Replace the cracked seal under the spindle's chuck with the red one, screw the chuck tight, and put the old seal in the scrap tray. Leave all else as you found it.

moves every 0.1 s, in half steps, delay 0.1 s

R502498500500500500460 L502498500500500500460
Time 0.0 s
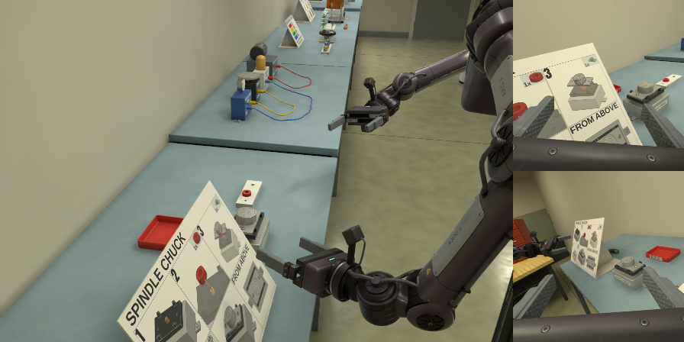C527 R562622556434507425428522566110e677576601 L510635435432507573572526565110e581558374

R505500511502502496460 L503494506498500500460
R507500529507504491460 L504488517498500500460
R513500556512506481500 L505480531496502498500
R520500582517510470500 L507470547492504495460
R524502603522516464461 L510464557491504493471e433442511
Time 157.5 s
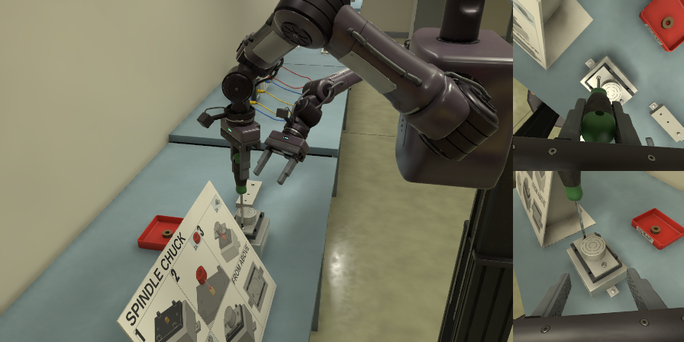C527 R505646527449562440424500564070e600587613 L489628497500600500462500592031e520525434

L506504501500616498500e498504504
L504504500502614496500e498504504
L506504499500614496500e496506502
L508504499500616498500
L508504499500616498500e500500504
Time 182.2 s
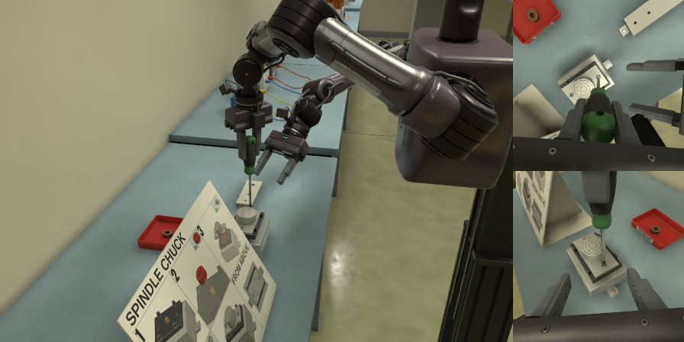C527 R506646527449562440424500564070e600587613 L494626518500600500572500569031e518534449

L503500494500384500500e492514499
L501498494500384500500e502498502
L503496494500386500500e502500500
L505498494500386500500e500502500
L505500494500384500500e498504500
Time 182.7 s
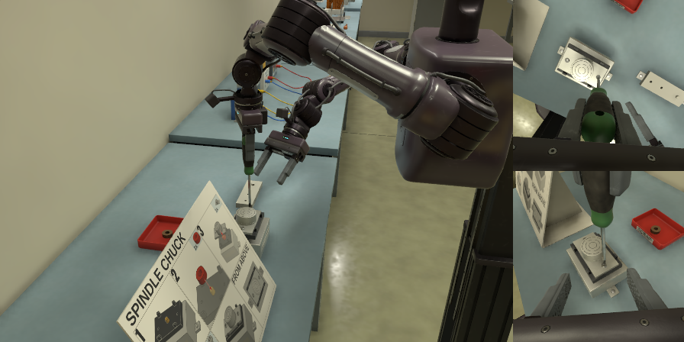C527 R506646527449562440424500564070e600587613 L493626517500600500469500595031e516537448

L503500494500384500500e498504500
L505500494500384500500e500502502
L506498497500384500500e502498502
L506498497502384500500e500502502
L506498499502386500500e500502502
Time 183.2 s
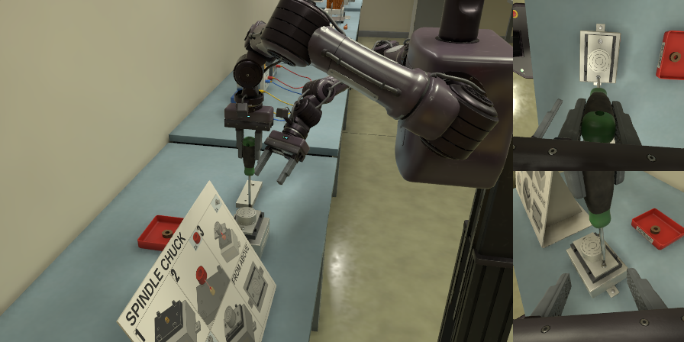C527 R505646527449562440424500564070e600587613 L494626517500600500401500514031e516536447

L504498498500398498500e501500506
L504498498500418498500e503496508
L504508498500452500500
L502516496
hold
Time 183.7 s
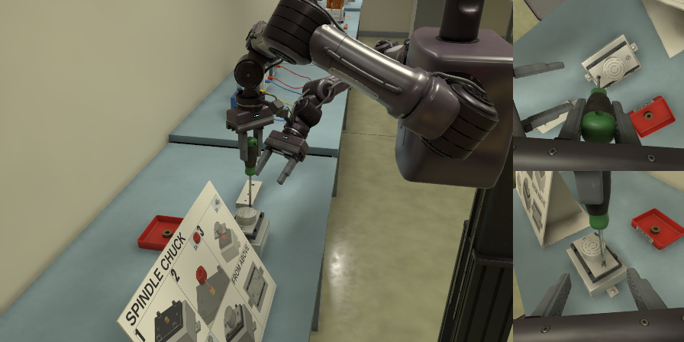C527 R506646527449562440424500564070e600587613 L495627517500600500423500436031e516536447

L502504496
L502504496500500500500
hold
L502504496500508500500
L500504496500550500500
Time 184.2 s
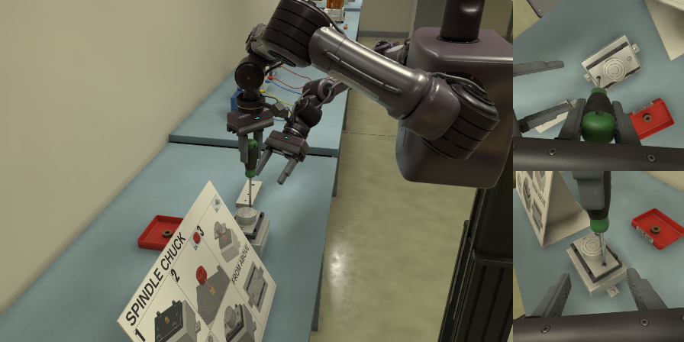C527 R506646527449562440424500564070e600587613 L495628517500600500423500436031e515537447

L498504496500592500500e515480512
L498504496500610502500
L500504498500614502500
L500504498500616502500e520474520
L498504498500616502500
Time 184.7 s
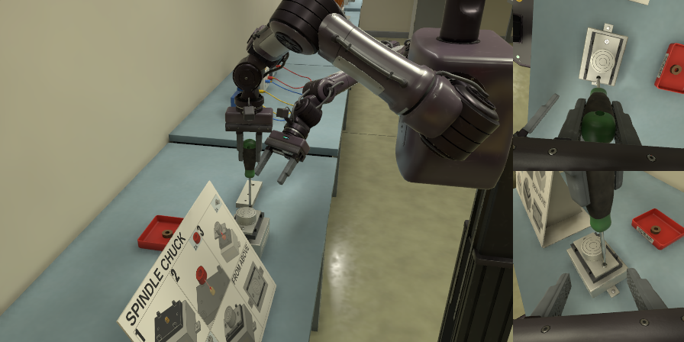C527 R506646527449562440424500564070e600587613 L494628517500600500402500519031e519532449

L500504500500616500500
L500504500500616502500e526476523
L500504500500616502500e520484518
L502504500500614500500e505498511
L502504500500614500500e499504508
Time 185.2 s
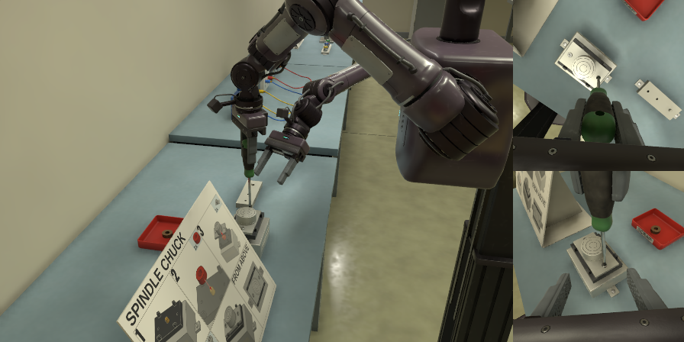C527 R506646527449561440424500564070e600587613 L493628517500600500472500596031e525525453

L502504500500616500500e499504506
L504504500502616500500e499504506
L504504500502614500500e499504506
L504504500500614500500e498506504
L504504498500616500500e498506504
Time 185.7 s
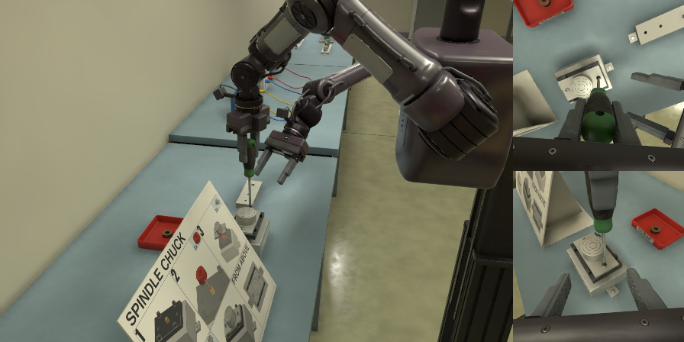C527 R506646527449562440424500564070e600587613 L494628518500600500572500569031e526524454

L506504499500616500500e500502504
L506504497502614500500e500502502
L504504496500614500500e498504502
L504504496500616500500e498504504
L505504494500616500500e498504502
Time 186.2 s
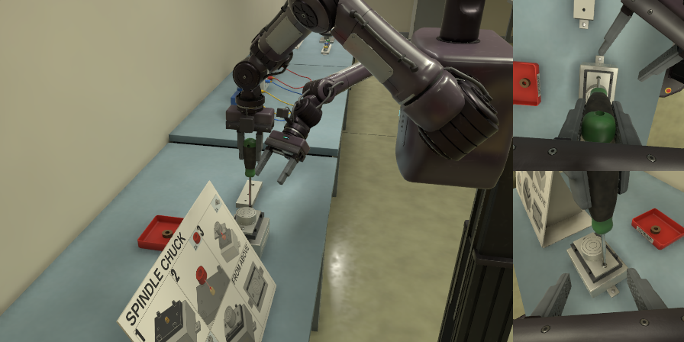C527 R506646527449562440424500564070e600587613 L495628518499600500595501468031e526524454

L505504494500606500500e494506499
L503494494500566500500
L502486496500516500500
L502486498500456500500
L502492500500408500500
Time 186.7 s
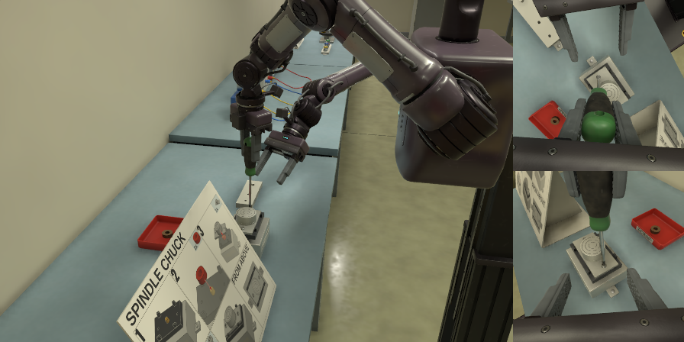C527 R505646527449562440424500564070e600587613 L495626518500600500564500423031e527523453

L498498498500388500500
L496500498502384500500
L498500498502384500500
L500498496500386500500
L500498496500386500500
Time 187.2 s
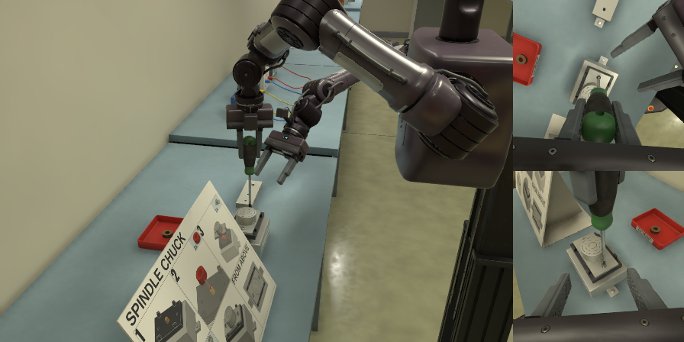C527 R505646527449562440424500564070e600587613 L494626518500600501598500521031e520530450

L500498496500384500500e486526499
L500498496500384500500
L501498494500386500500e494514501
L501500494500384500500e500502504
L501498494500384500500e498504502
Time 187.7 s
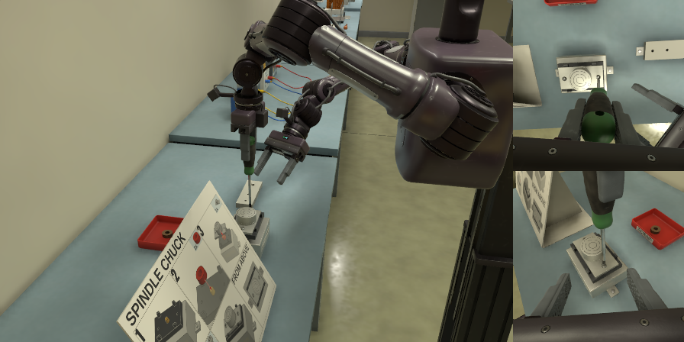C527 R505646527449562440424500564070e600587613 L493626518500600500524500597031e516536448

L503498494502386500500e498504500
L503500494502384500500e498502500
L505498494500384500500e500502504
L507498495500384498500e502500504
L507498495500384498500e498506502
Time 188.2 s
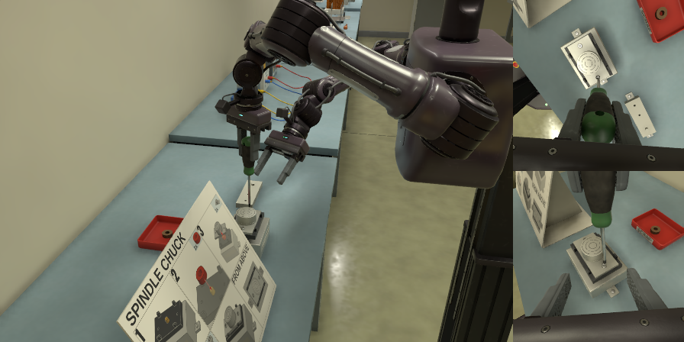C527 R505646527449562440424500564070e600587613 L494626517500600500423500564031e515537447

L504498496500384500500e498504502
L504498496500384500500e502498504
L506498497500388500500e502500504
L506498499500400500500e502500504
L504500498502416500500
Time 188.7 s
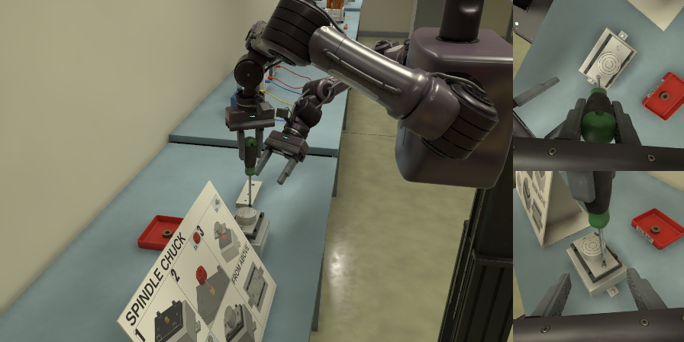C527 R506646527449562440424500564070e600587613 L495626517500600500408500461031e515536447

L502508498502452500500
L502516496500484500500
L502510498
L502504498
hold
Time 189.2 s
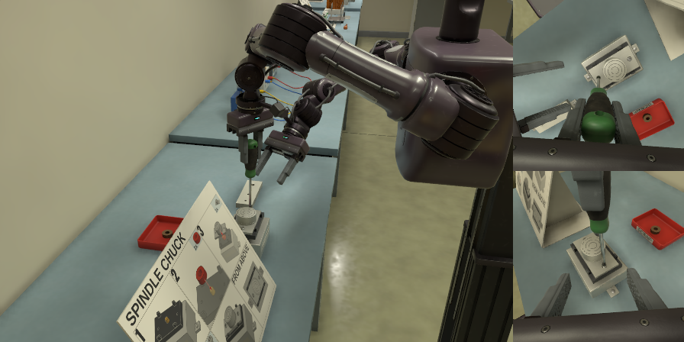C527 R506646527449562440424500564070e600587613 L495628517500600500424500435031e514539447

hold
L498504496500550500500e509486507
L498504496500598500500
L498504496500612502500
L500504498500614502500e519474514
